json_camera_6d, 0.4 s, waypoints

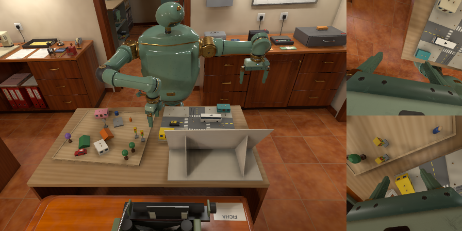R -102 22 1132, -1 79 61, 28 -58 76, 82. L 429 -187 1154, 4 79 61, -100 2 5, 110. Base. Camera 812, -4 -79 -61
{"right": {"position": [-0.102, 0.022, 1.132], "rotation": [-0.961, -0.176, 0.212, 0.275, -0.584, 0.764], "gripper": 0.082}, "left": {"position": [0.429, -0.187, 1.154], "rotation": [-0.025, 0.608, -0.793, -0.999, 0.019, 0.046], "gripper": 0.110}, "base": [0.000, 0.000, 0.000]}

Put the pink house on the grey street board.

{"right": {"position": [-0.238, -0.017, 1.191], "rotation": [-0.751, -0.520, 0.406, 0.650, -0.479, 0.590], "gripper": 0.090}, "left": {"position": [0.429, -0.188, 1.154], "rotation": [-0.025, 0.608, -0.794, -0.999, 0.020, 0.046], "gripper": 0.110}, "base": [0.000, 0.000, 0.000]}
